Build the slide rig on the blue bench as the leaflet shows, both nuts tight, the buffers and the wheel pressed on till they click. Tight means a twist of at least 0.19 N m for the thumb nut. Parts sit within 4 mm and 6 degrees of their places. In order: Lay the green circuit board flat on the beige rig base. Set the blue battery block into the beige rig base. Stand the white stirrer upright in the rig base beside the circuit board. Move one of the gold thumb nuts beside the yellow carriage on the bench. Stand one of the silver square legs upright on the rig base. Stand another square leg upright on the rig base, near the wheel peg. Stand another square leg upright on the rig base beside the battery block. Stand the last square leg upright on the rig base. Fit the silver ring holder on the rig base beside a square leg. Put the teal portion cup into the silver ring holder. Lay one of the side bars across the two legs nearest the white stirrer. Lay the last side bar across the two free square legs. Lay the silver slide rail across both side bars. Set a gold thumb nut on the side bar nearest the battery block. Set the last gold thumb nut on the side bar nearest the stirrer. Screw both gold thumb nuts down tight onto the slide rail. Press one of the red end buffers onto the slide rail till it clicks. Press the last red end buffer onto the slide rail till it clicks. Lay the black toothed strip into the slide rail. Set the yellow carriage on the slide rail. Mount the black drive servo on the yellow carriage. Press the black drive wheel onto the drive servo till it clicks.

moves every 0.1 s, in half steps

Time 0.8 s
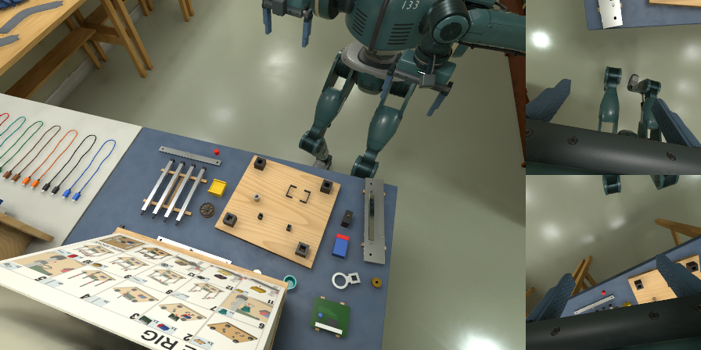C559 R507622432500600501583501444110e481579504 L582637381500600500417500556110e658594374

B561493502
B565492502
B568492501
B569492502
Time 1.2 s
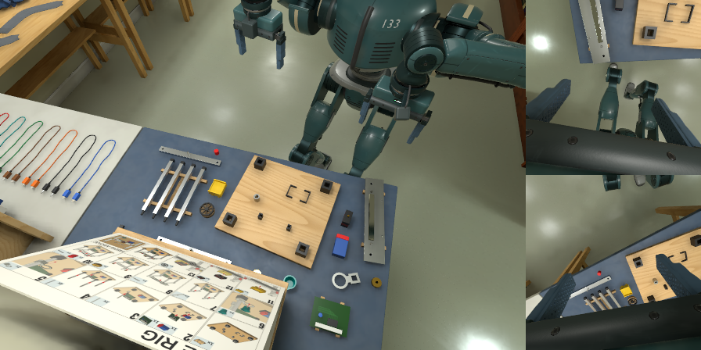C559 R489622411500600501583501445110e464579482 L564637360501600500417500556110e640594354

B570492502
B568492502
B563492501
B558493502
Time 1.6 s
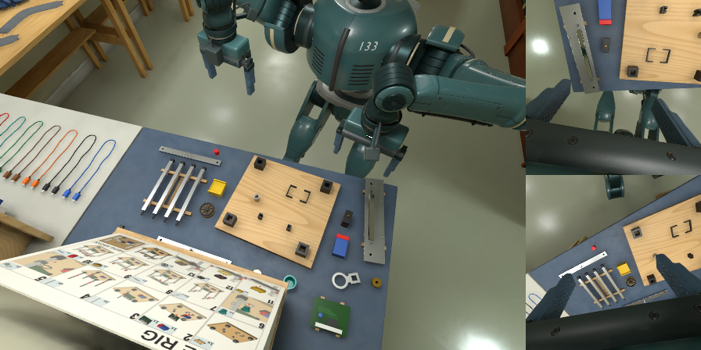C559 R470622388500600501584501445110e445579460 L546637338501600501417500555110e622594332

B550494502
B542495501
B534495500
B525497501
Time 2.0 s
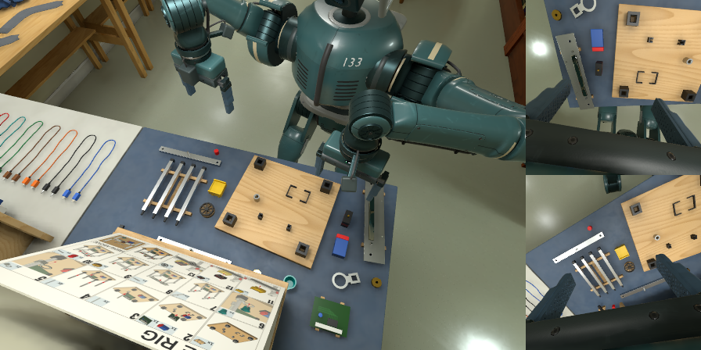C559 R459622375500600501584501446110e432579445 L535637325501600501417500555110e610594318

B514498501
hold
hold
hold
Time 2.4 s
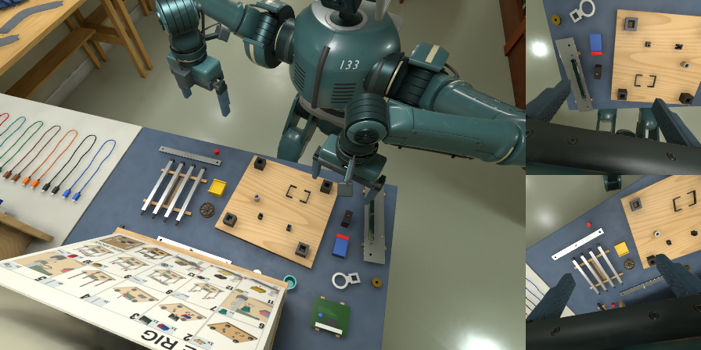C559 R458622374500600501584501446110e430579442 L534637324501600500416500555110e608594315

hold
hold
hold
L499516482500498500500
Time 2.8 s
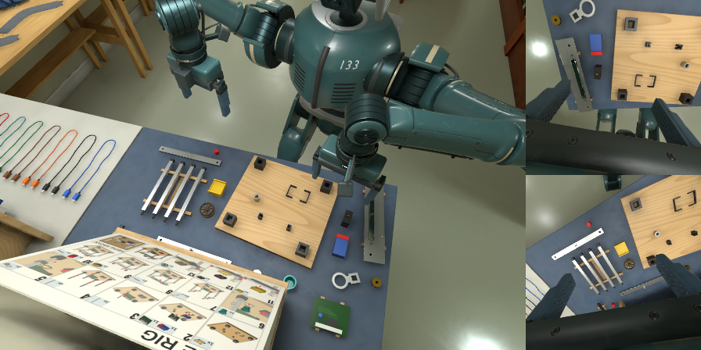C559 R458622374500600501584501446110e430579442 L534637324500600500416500555110e608594315

L498536460500494500500
L495556438500490500500
L494570422500488500500
L495580410500486500500
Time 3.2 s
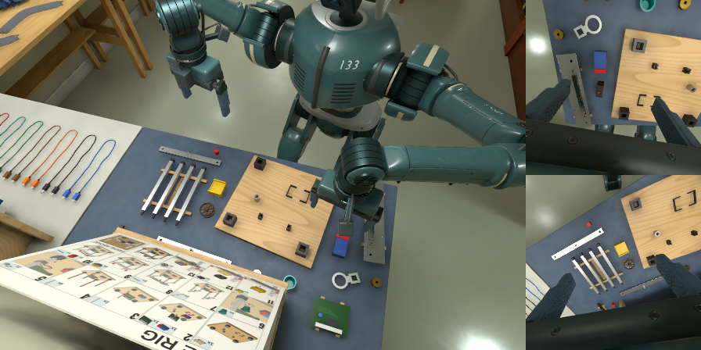C559 R458622374500600501584501446110e430579442 L533650310501600501413500549110e608600313

L495586404498486500500e493534488
L493590402498486500500
L493586402498486502500
L493588402498484502500
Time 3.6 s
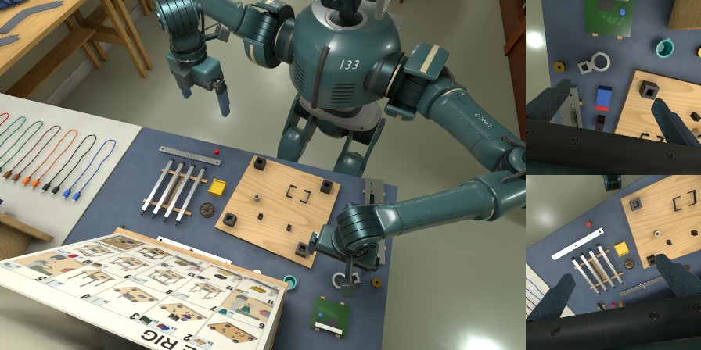C559 R458622374500600501584501446110e430579442 L532668289500600501408500539110e605607310

L495586404498484500500
L494580414498486500500
L494572424498488502500
L495558450
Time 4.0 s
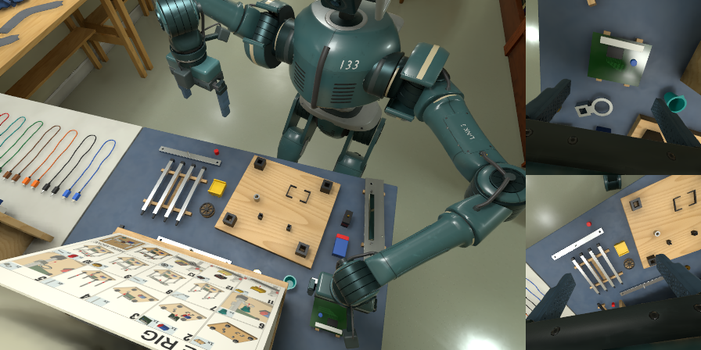C559 R458622374500600501584501446110e430579442 L532684272500600501404500530110e598616307

L495544476500496500500
L496524492
hold
L500500498498500502500
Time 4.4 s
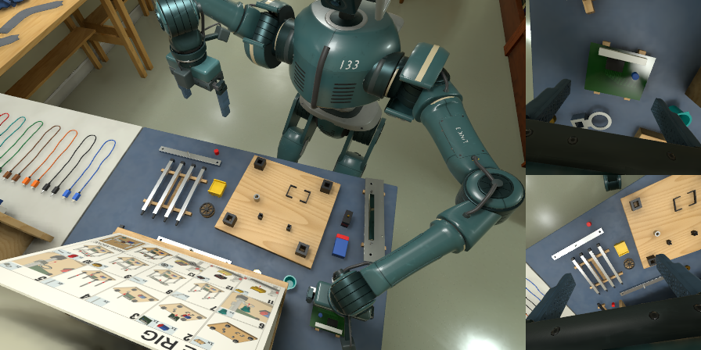C559 R458622374500600501584501446110e430579442 L531689270500600501404500529110e595619307

hold
L500498500
L500500502
L498510502
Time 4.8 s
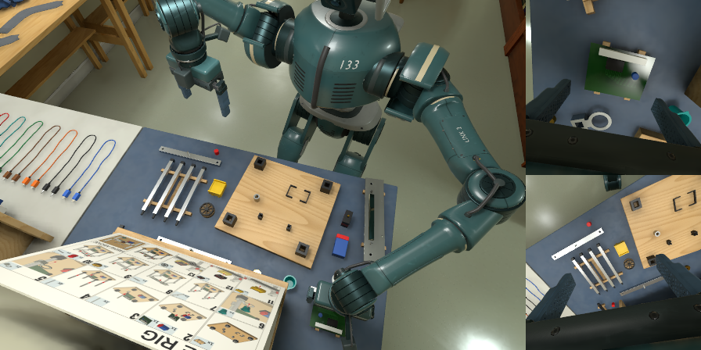C559 R458622374500600501584501446110e430579442 L531689270499600500404499529110e595619307

L496522500
L496532500
L498534500e492510500
L500530500e494508500
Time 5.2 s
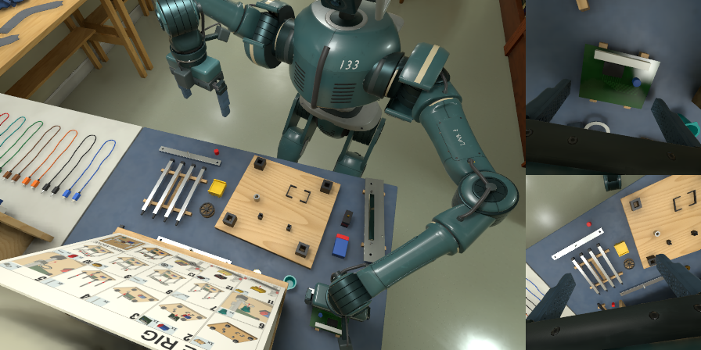C559 R458622374500600501584501446110e430579442 L531695270500600501404499529110e594621307

L500522500e496506500
hold
L500504500
hold
L500500500500500500460
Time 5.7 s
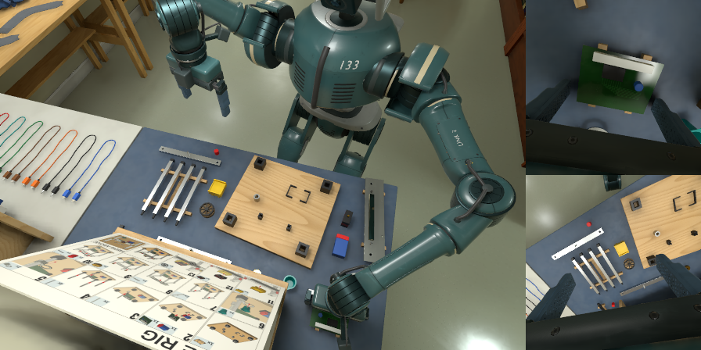C559 R458622374500600501584501446110e430579442 L531698270499600501404499529110e593622307

L500500500500500500460
L500500500500500500460
L500500500500500500460
L500500500500500500460
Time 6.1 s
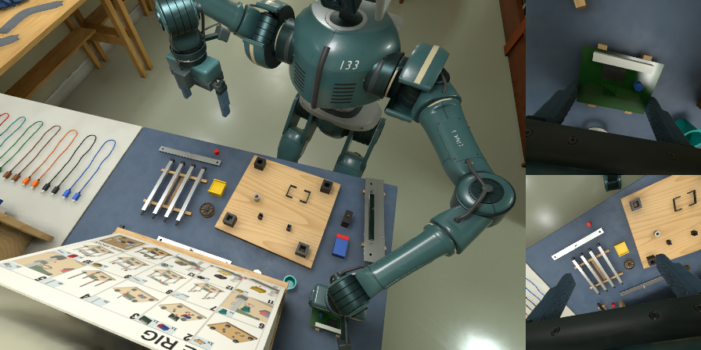C559 R458622374500600501584501446110e430579442 L531698270499600501404499529089e593622307

L500500500500500500490
L500500500500500500490
L500500500500500500490
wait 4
L498478502
L495456510498502502500
L484446541494504504500
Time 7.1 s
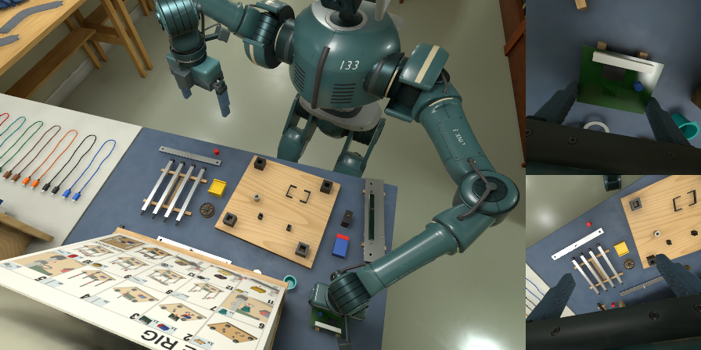C559 R458622373500600501584501446110e430579442 L530693271499600500404499529089e594620307

L472456575490508507500
L461462596486510509500
R502502498 L457466606483512511500
R513512485502500498500 L454466612483512511500e498470504
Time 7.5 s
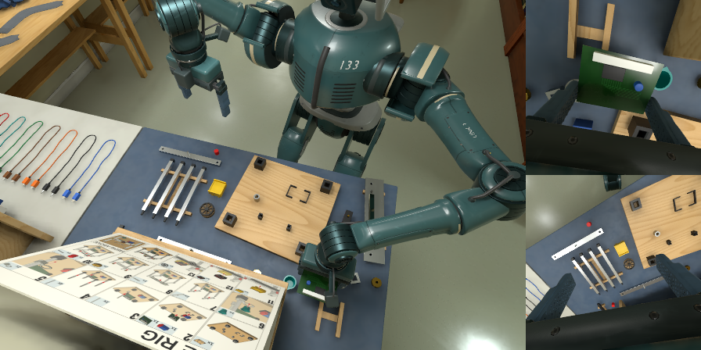C559 R458622373500600501584501446110e430579442 L523685289493599489407497536089e599615308

R528524469506500496500 L454468610483512511500e484468503
R545538450512500493500 L456470610484512509500
R557550435515500489500 L456470610484512509500
R566558423517500487500e530506389 L454468612484512509500
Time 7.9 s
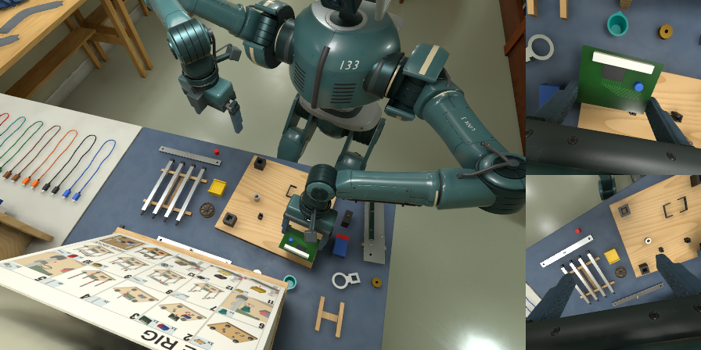C559 R467630364505599509584501446110e433579428 L513678312485596477410496544089e593608308

R568562419519502489500e538512386 L456468612482510509500
R572564420519500489500e546524382 L456466612482510509500
R572564420517500487500e548538386 L456468608482510507500
R566558427515500487500e549544400 L461472598484510507500
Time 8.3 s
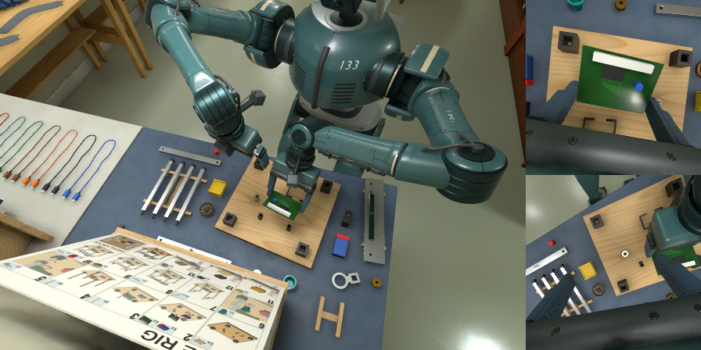C559 R483643348513597522584501446110e443584404 L504671335478591465414498551089e575601311

R555552441513500489500e544542420 L468476584486508505500
R540546464508500494500 L475480567490506503500
R521536485504502496500 L482488545494504502500
R508522496 L491494524
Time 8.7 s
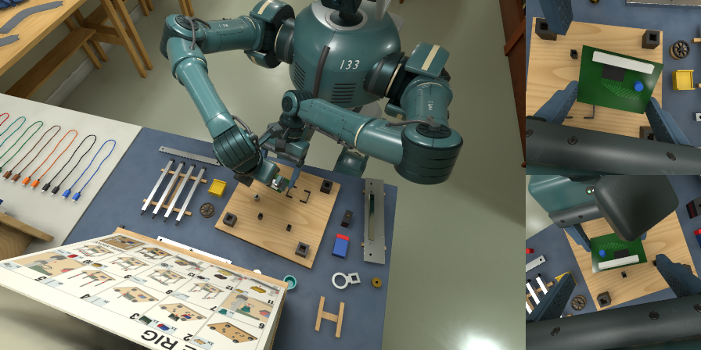C559 R492653340518594530584501445110e450591392 L498667349473587459416500555089e560597317

hold
hold
hold
R502514508
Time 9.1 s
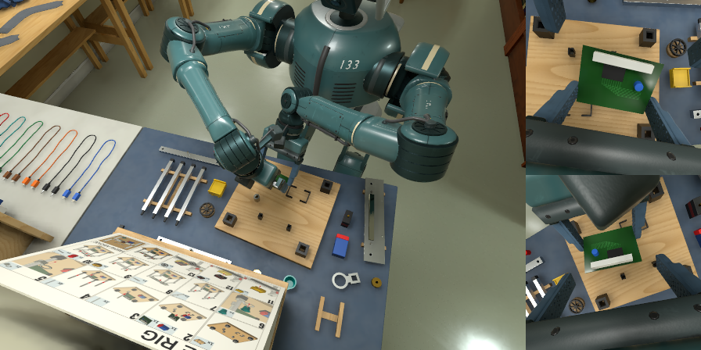C559 R492654340519594529584501445110e450592391 L498667350473587459417500555089e559597318

R503530514500498500500
R505538514
R507536510
R506528508
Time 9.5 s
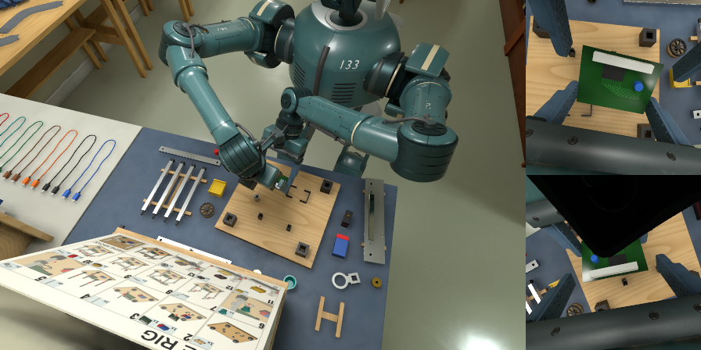C559 R493661343518594530584501446110e448594392 L498667350473587459417500555089e559597318

R504520506
R502510504
R500504502
hold
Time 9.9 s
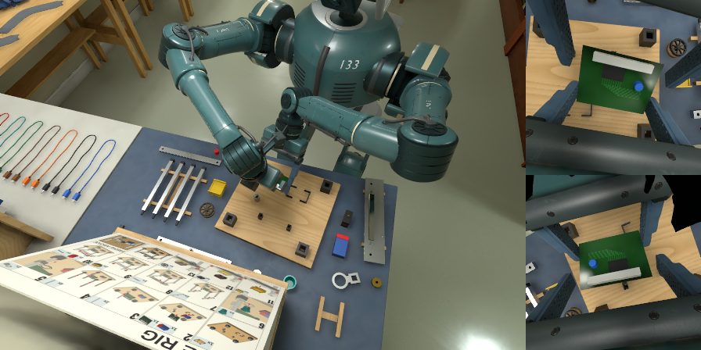C559 R494663344518594530584501446110e447595392 L498667350473587459417500555089e559597318

R500500500500500500460
R500500500500500500460
R500500500500500500460
R500500500500500500460
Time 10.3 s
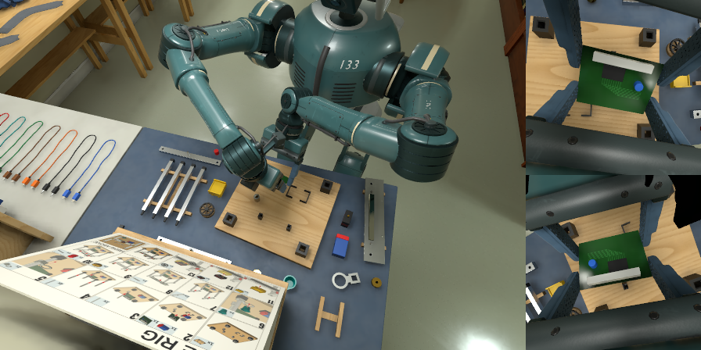C559 R494663344519594530584500446089e447595392 L498667350473587459417500555089e559597318

R500500500502500500460
R500500500502500500490
R500500500500500500490 L500500500498500500500
R500500500500500500490
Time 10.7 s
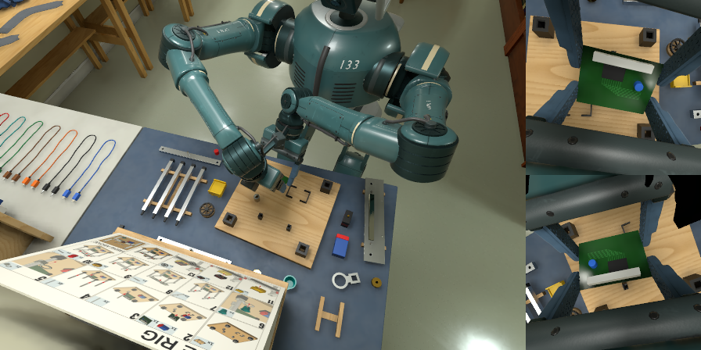C559 R494664343519594530584500446089e447595392 L498667350473587459417500555089e560597318

hold
hold
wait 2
L500500500500500500519
L500496502
